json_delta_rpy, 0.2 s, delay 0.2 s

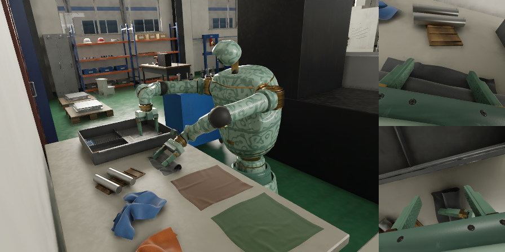R 577 -168 126, 0 0 -100, -100 0 0, 80. L 602 -6 28, 89 1 -45, 0 -100 -2, 100. Base. Camera 1020 1025 570, -48 -82 -32, -85 52 -7

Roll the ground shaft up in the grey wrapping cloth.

{"left": {"position": {"x": 8.6, "y": 0.0, "z": -1.7}}}
